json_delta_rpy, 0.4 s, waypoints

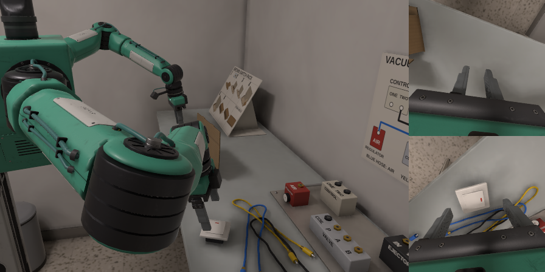R 414 -330 82, 26 -2 -97, 61 78 15, 96. L 566 279 106, 14 -1 -99, 9 100 0, 29. Base. Camera 117 -922 541, 40 84 -36, 91 -42 1

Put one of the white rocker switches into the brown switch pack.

{"right": {"position": {"x": 2.8, "y": -3.5, "z": -12.0}, "rotation": {"roll": 0.0, "pitch": 0.1, "yaw": 0.3}, "grip": 0.82}, "left": {"position": {"x": 0.4, "y": 0.1, "z": -0.9}}, "base": {"forward": 0.0, "left": -0.2, "turn_left": 0.0}}
